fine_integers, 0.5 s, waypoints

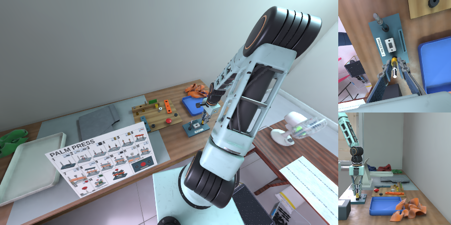R 397 -225 76, 0 0 -100, 98 19 0, 21. Base. Camera -6 119 736, 62 -13 -78, -21 -98 0
39745,-22545,7625,19996,24215,4,2052,0,0,0

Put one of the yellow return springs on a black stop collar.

39817,-22559,7156,19999,24213,-3,0,-3,1,1
